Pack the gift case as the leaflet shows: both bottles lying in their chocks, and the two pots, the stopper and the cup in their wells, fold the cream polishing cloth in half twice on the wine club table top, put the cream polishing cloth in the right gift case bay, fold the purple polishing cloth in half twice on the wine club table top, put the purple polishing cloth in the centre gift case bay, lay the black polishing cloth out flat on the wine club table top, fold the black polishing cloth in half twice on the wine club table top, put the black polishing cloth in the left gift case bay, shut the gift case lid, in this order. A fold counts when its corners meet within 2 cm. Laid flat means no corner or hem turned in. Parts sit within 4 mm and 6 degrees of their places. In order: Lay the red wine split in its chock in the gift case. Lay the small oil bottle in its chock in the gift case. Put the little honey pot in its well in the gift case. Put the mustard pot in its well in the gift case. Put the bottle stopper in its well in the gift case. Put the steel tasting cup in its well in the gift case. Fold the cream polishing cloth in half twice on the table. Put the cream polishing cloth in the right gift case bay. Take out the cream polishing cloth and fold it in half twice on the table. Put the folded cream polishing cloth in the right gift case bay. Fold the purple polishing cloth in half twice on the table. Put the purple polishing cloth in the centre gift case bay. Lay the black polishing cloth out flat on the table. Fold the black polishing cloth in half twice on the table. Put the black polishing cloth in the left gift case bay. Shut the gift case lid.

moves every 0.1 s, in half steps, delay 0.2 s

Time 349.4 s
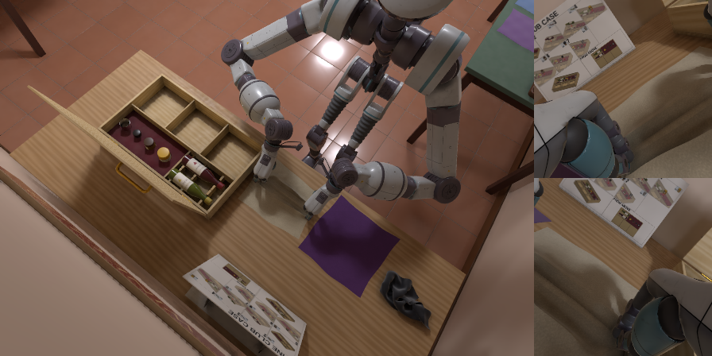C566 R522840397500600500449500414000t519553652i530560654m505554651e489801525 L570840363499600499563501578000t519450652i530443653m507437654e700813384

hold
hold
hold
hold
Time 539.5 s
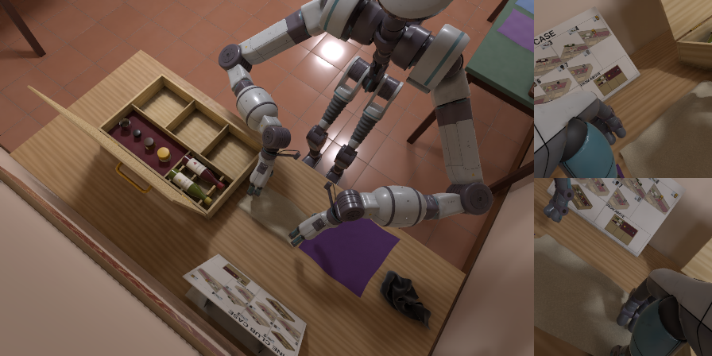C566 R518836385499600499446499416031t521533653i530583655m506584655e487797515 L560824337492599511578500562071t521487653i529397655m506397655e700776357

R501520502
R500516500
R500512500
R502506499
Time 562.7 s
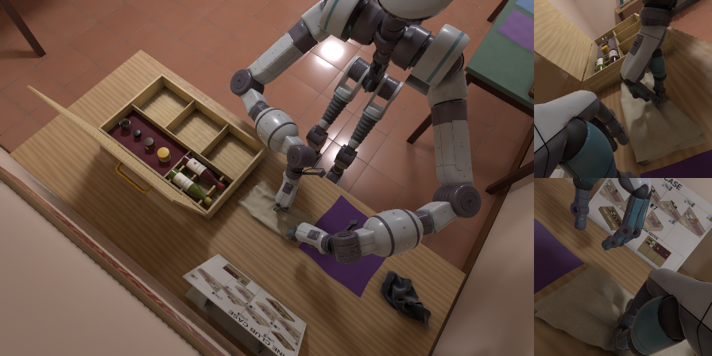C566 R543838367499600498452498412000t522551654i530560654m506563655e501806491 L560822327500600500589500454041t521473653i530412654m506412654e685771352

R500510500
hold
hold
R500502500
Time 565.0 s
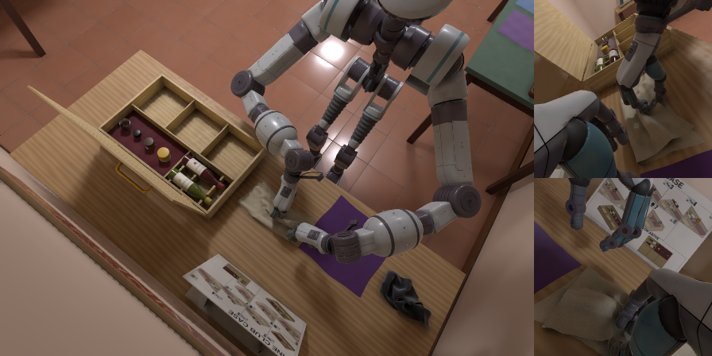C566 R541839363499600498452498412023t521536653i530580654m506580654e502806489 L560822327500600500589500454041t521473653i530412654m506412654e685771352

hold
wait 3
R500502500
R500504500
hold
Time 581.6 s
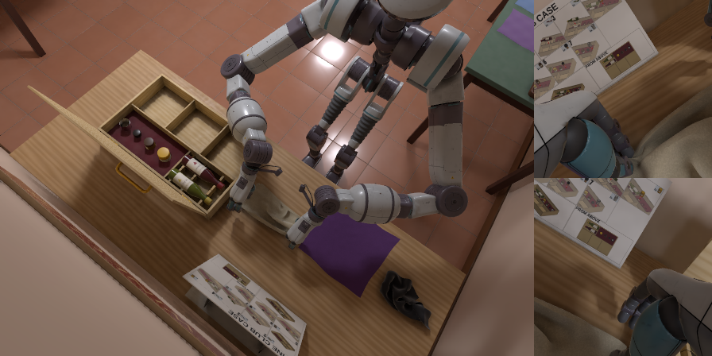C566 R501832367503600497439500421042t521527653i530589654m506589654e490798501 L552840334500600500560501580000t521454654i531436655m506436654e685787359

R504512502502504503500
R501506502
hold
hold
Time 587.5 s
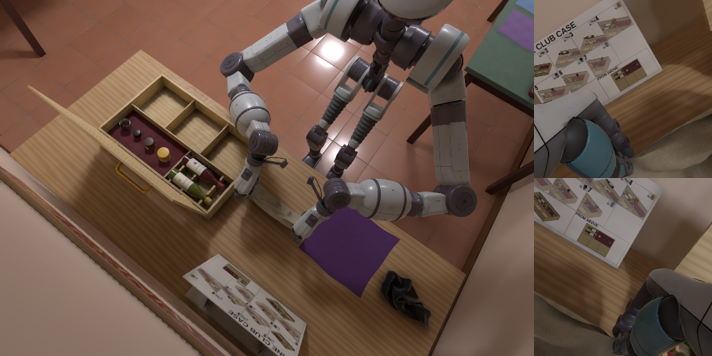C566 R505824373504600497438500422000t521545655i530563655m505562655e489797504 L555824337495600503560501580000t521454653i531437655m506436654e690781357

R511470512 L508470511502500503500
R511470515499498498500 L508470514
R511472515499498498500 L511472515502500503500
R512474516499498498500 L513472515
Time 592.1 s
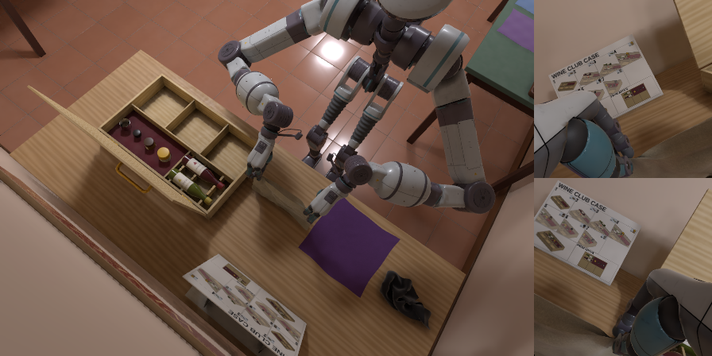C566 R515808387498598479440482422000t521545655i530563655m505562655e487797520 L563808351477597494557518580000t521454653i531437655m506436654e705779360

R521526525494500505500 L520526527494498505500
R518526524494500505500 L520524527494500505500
R517524527494500505500 L519524526494500505500
R520524527494502505500 L518524524494498505500
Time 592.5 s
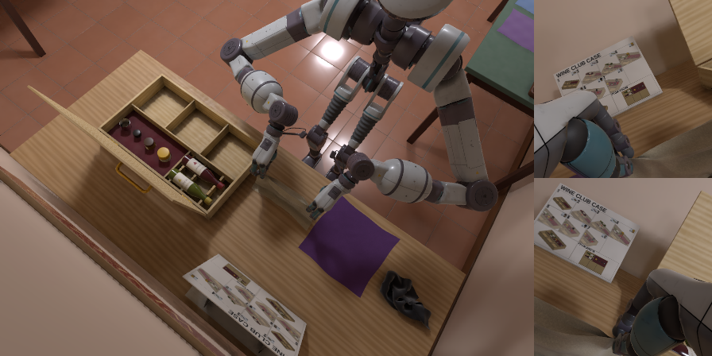C566 R519813392494596474440476424000t521545655i530563655m505562655e489800526 L567813355474596489556524579000t521454653i531437655m506436654e711782364

R520524527492502506500 L518524524494498505500
R521524525492500506500e511510532 L519524526494498505500
R519526526494500505500e508508531 L519524526492498506500
R519526526494502505500e511510532 L520526527492500506500e523510518
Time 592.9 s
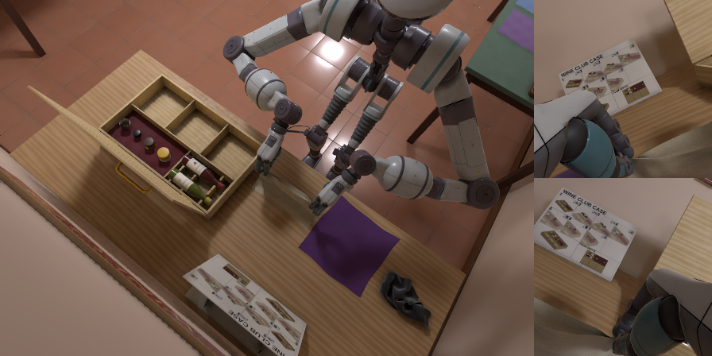C566 R522818397490595469440470426000t521545655i530563655m505562655e492803534 L571818360471594484554530579000t521454653i531437655m506436654e716785368

R519526526494502505500 L520526527494500505500
R519524526494500505500 L521522525494498505500
R519522526494500505500 L521522525494498505500
R521520525492502506500 L520522527494498505500
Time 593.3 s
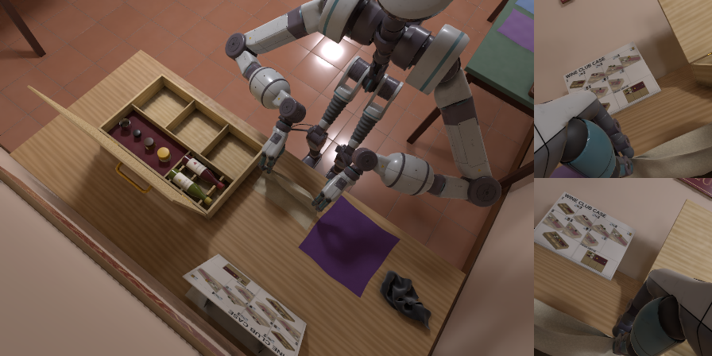C566 R526823402487593465441464428000t521545655i530563655m505562655e494805540 L575823366467592479552536577000t521454653i531437655m506436654e721787372

R521522525495502506500 L520522527494500505500
R520524527495500506500 L520522527494500505500
R519522526494500505500 L520520527494498505500e519508519
R520522527492502506500 L518522529492498506500
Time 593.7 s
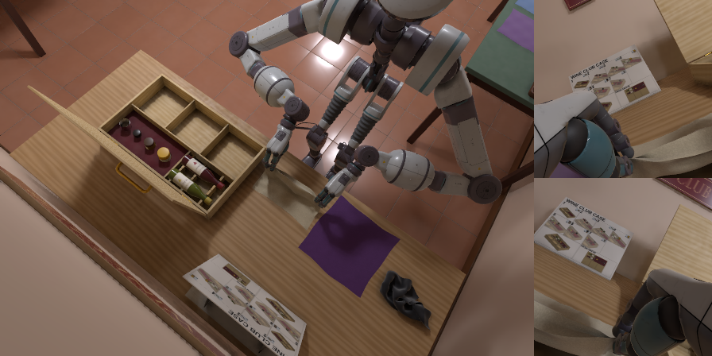C566 R530827407483590461442459430000t521545655i530563655m505562655e497808547 L579827371464590475550541576000t521454653i531437655m506436654e725790376

R520522527492502506500e514506529 L517522527492498506500
R520524527494500505500e514506529 L520526527494498505500
R519520526494500505500e516506528 L520522527494498505500
R518520524494502505500e518508529 L519522526494500505500
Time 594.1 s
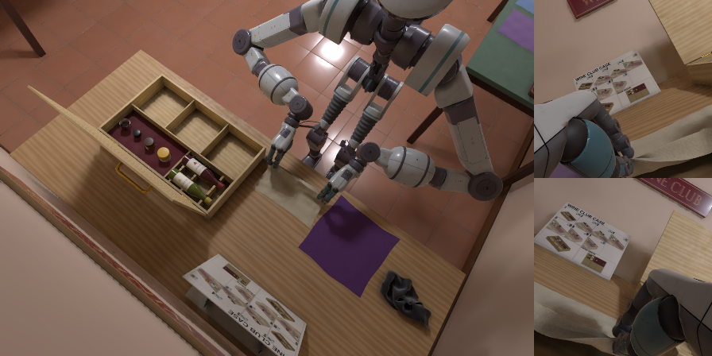C566 R534832413479588456443453433000t521545655i530563655m505562655e501809554 L583832376461587470548547574000t521454653i531437655m506436654e729793381

R514516519495502504500 L515518521495500504500
R509512513497500502500 L511514515497500502500
R505508506
hold
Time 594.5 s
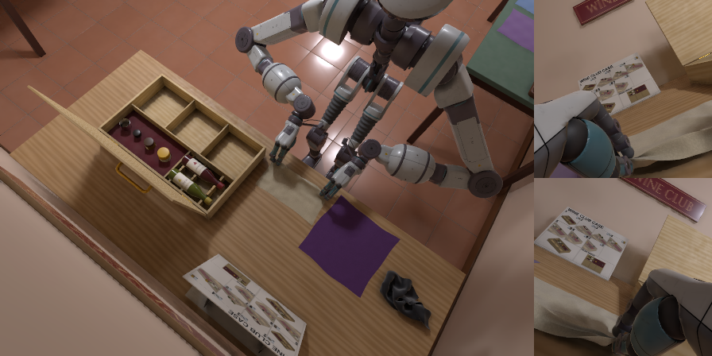C566 R537835417476585453444448435000t521545655i530563655m505562655e504811559 L587836381458584466546552572000t521454653i531437655m506436654e733795385

hold
hold
hold
hold
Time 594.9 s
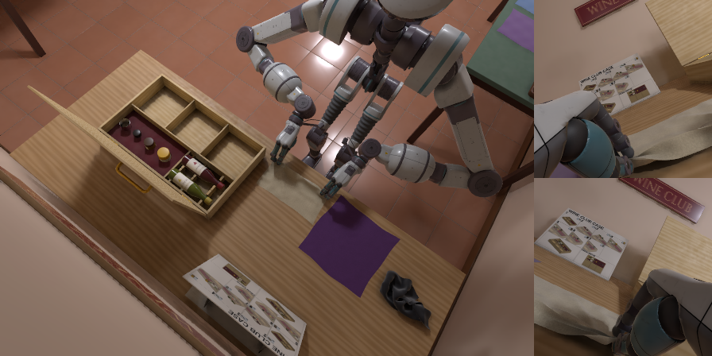C566 R538836418476584452444448435000t521545655i530563655m505562655e505811560 L587836382458584465545552572000t521454653i531437655m506436654e733795386

hold
R501500502t502517495i499491497m501496498 L501500502t501487496i499509497m500503499
R502498503t501514496i500495498m501498498 L504498502t501491498i499504499m500500499
R504498505t501506498i500503500m501504499 L505498504t500499499i499495499m499494500
R505498506t501507498i500502500m500502499 L505498506t500498500i499494500m500496500
R505498506t501504498i500507500m500506500 L505498506t500502500i499491500m500493501
R504498505t501507498i500508501m500502500 L504496505t500501500i500495499m500497500
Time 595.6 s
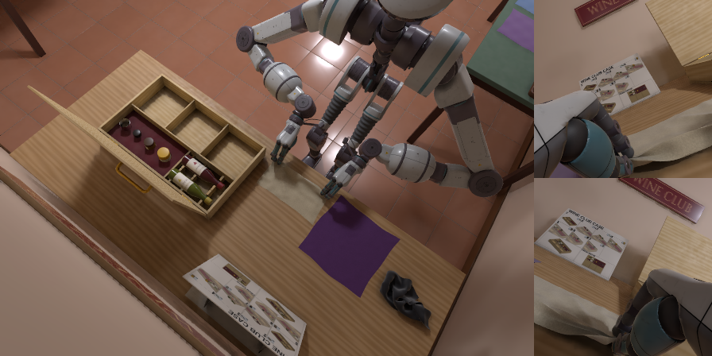C566 R538836419476584452444448435000t521545655i530563655m506563655e505811561 L588836383458584465545552572000t521453653i530435655m506434654e733795386

R504496505t501503498i500511499m500506500 L502496503t500505500i500496499m500495500
R504498505t500497499i500510497m500506500 L502498503t501507500i500495500m500494500
Rt500491500i500507498m500509500 Lt501510500i500491500m500491500
Rt500487501i500506500m500509500 Lt500511500i500490500m500490500
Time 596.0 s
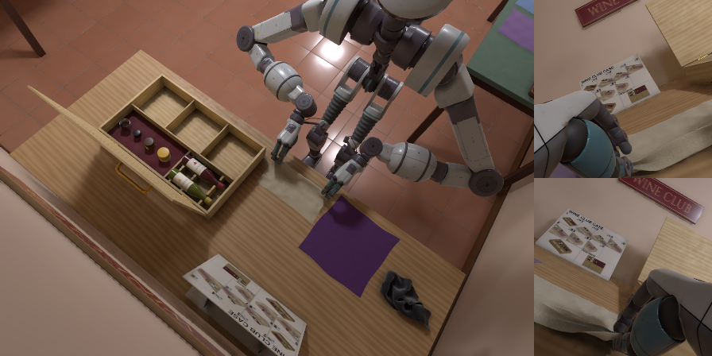C566 R539836420476584452444448435000t522549653i530571656m506568654e505811562 L589836384458584465545552572006t521454653i530428654m506429654e734795386

Rt500487501i500507501m500510500 Li500493500
Lt500504500
hold
hold
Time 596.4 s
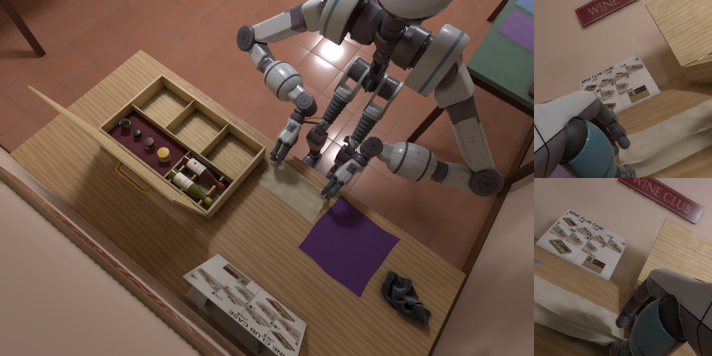C566 R540835420476584452444448435021t522538653i530580654m506579654e505810562 L589836384458584465545552572028t521466653i530418654m506418654e734795386

hold
hold
R502488499t500499500i500501501m500501500 L501490502t500501500i500499500m500499500
R502476499t500498500 L501478502t500502500i500498500
R500464500t500497500i500502500m500502500 L500466500m500498500
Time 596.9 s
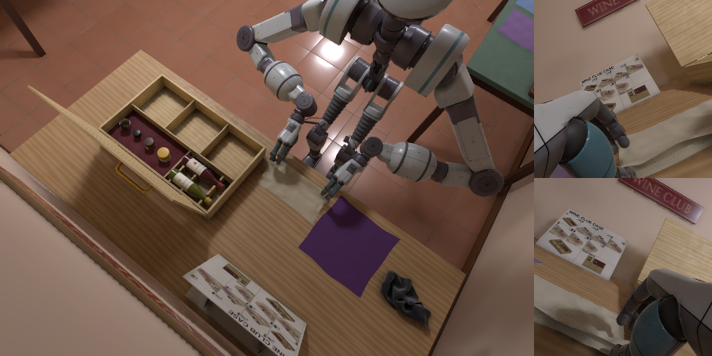C566 R540835420476584452444448435030t521533653i530583654m506583654e505810562 L589836384458584465545552572030t521467653i530417654m506417654e734795386

R497460500t500498500m500502500e486492488 L500460497i500498500e497486485
R489458495502500496500e478484484 L499460488503500498500t500501500e497476480
R480460493504500492500e471476484 L501468477508500497500e501470477
R471462487506498488500e467470485 L498472467512502496500
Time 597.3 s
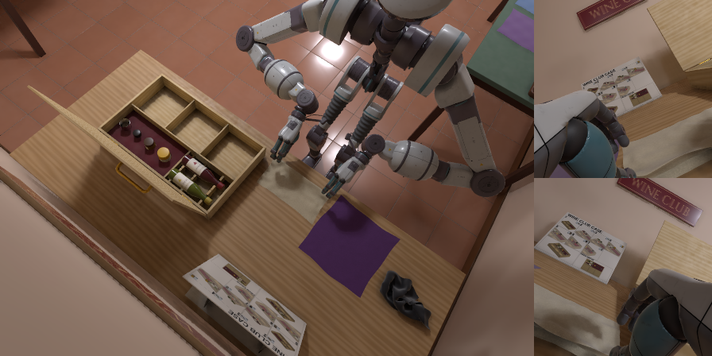C566 R540829420476584452444448436034t521531653i530585654m506585654e504810560 L589829384458584465545553572033t521469653i530415654m506415654e734793385

R468466484508498487500e467468485 L498476460514502495500
R464466482508498487500e467466485 L497474455514502495500
R464466484508498487500e466464488 L498476457514502495500
R466470488507498485500e466464490 L501480457514502495500
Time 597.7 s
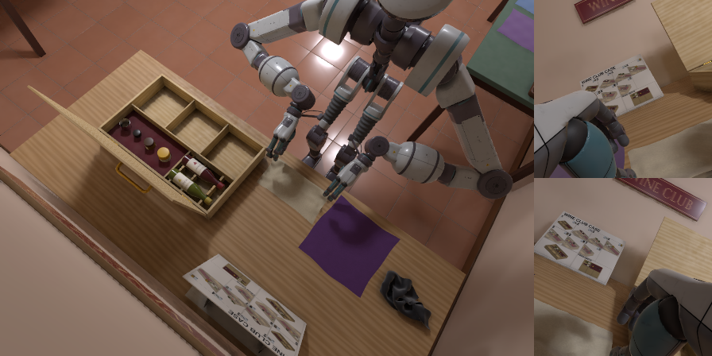C566 R535822418483588455441454433034t521531653i530585654m506586654e497804557 L589824378460587472547546575034t521469653i530415654m506415654e735786380

R469468488505498486500 L499478458512502496500
R473474490505498489500 L498482467510502497500
R481480491502498493500 L499488478
R492490496 L500494490504500499500
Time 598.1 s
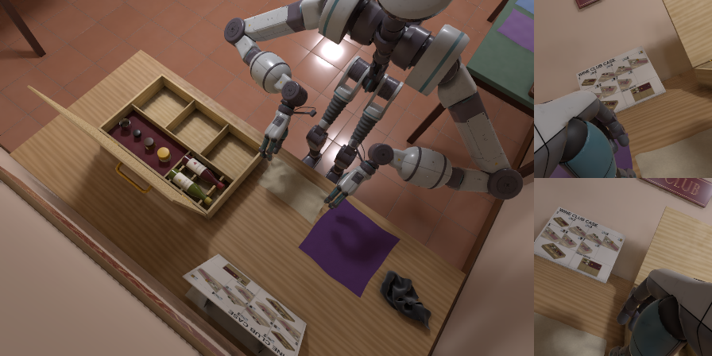C566 R528815415492591459438463430034t521531653i530585654m506586654e491797555 L589819370463591481550537578034t521469653i530414654m506415654e736777375

L500498497
R500498500500500500500
hold
hold
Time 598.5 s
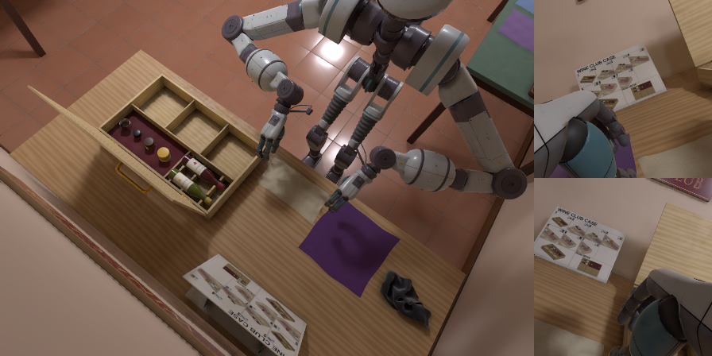C566 R526813414495592460438466429034t521531653i530585654m506586654e489795554 L588818367464592484550534580034t521469653i530414654m506415654e736775374

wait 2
R497504490503500500500 L491504494499500498500
R495510479506500501500 L483506487499500496500
R491514467508500501500 L473512480500502493500
R488518459508500501500 L468512474501502492500
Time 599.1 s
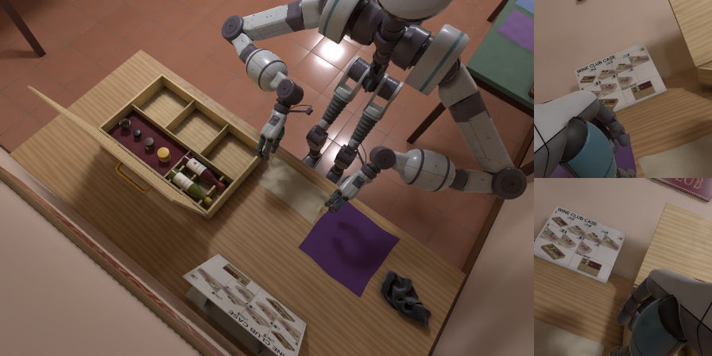C566 R526813414495592461438467429034t521531653i530585654m506586654e489795553 L588818367464592484550534580034t521469653i530414654m506415654e735775374

R486520458508500501500 L465514473500500490500
R489520458510498503500 L467516475498500491500e455516483
R488518457510498503500 L466516478498502491500
R488516457508500501500 L468512476498502491500
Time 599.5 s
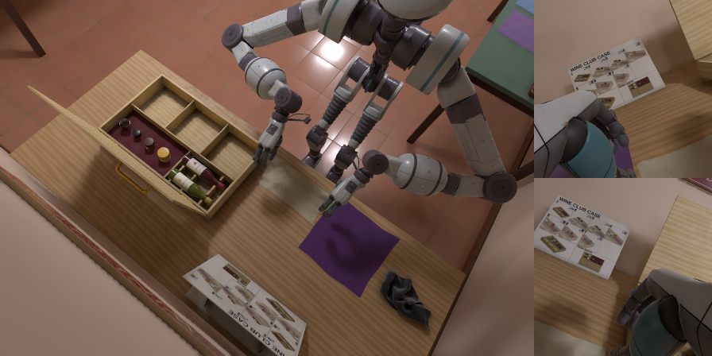C566 R523816406494594467438470427034t521531653i530585654m506586654e489799544 L582821362469594484553530579034t521469653i530414654m506415654e728780371

R486518458508500501500e500506453 L466514478501500492500
R486518458507498502500e499502454 L467512475501500492500
R488522464508498504500 L469514478500500490500
R492530472510500503500 L473516480498500491500
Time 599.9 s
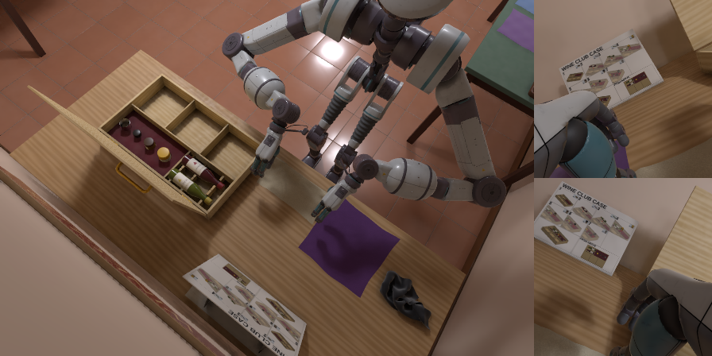C566 R521820398493596473439475425034t521531653i530585654m506586654e490801534 L576824357475596484555527579034t521469653i530414654m506415654e719783368

R493536478510500503500 L477522482500500490500
R493540480510500503500 L481530484500502490500
R496542481510500503500 L482534486500502490500
R496540481508500501500 L485534486501500492500
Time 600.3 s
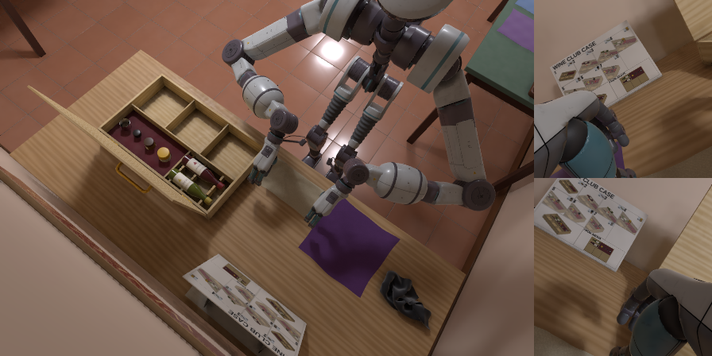C566 R519826392491597479440478423034t521531653i530585654m506586654e491803526 L570828353482597485557523579034t521469653i530414654m506415654e710786366

R497532485506500501500 L487528489502500493500e475504493
R497520492504500502500e501500487 L490518493501500494500e481500494
R499510498 L495508496
hold
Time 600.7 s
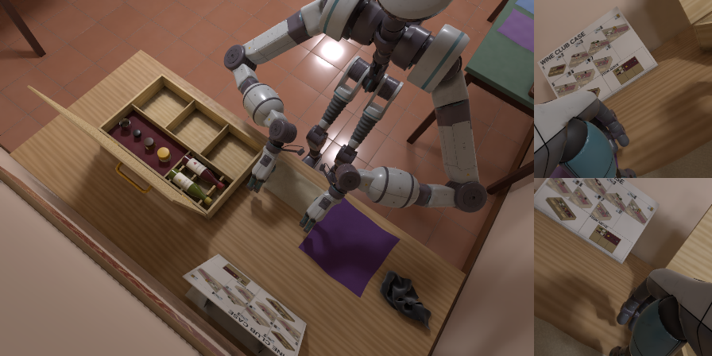C566 R518834388490598485440482422034t521531653i530585654m506586654e493805522 L567834350488598486559518579034t521469653i530414654m506415654e705788365

hold
hold
hold
hold
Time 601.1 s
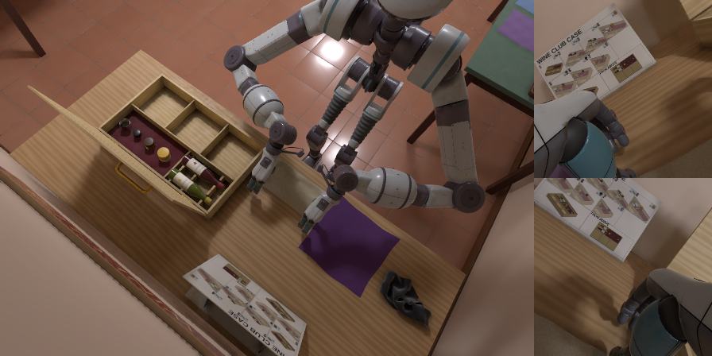C566 R518836388489598486440483422034t521531653i530585654m506586654e493805521 L566835350490598486559518579034t521469653i530414654m506415654e704788365

R500504500 L500504500
R501508502 L501508502
R501514502 L501514502
R501516502 L501516502
R501514502 L501514502
